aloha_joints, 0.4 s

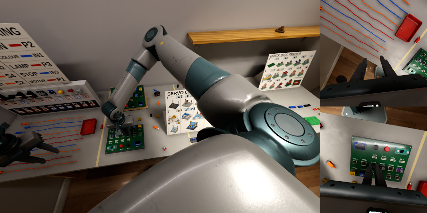R joints 93 9 -126 113 78 -56 131, 448 -7 41, -1 0 -100, 41 91 -1, 10. L joints 98 61 -119 118 -97 69 73, 504 355 127, 0 0 -100, 27 -96 0, 50. Torso joints 778. Base. Head -33 54. Camera 116 -38 693, 49 -32 -81, -55 -84 0
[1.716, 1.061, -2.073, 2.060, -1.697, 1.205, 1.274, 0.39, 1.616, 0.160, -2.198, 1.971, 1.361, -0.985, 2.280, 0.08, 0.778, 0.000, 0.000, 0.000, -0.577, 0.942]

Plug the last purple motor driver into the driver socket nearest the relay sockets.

[1.715, 1.061, -2.073, 2.058, -1.695, 1.205, 1.272, 0.39, 1.611, 0.156, -2.198, 1.955, 1.361, -0.982, 2.272, 0.00, 0.778, 0.000, 0.000, 0.000, -0.577, 0.942]
